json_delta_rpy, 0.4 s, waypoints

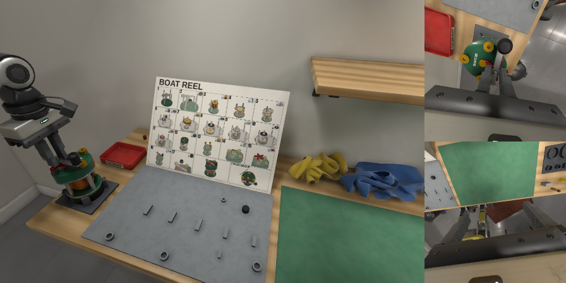R 370 -330 363, 0 0 -100, 0 -100 0, 110. L 415 474 156, 0 0 -100, -100 1 0, 17. Base. Head 13 36. Camera 125 20 481, 79 18 -58, 23 -97 0

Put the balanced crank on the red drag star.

{"right": {"position": {"x": 0.3, "y": 0.2, "z": 0.2}}, "left": {"position": {"x": 0.3, "y": 0.1, "z": -0.9}, "rotation": {"roll": 0.0, "pitch": -0.1, "yaw": 0.0}, "grip": 0.29}, "base": {"forward": 0.5, "left": -0.1, "turn_left": 0.0}}
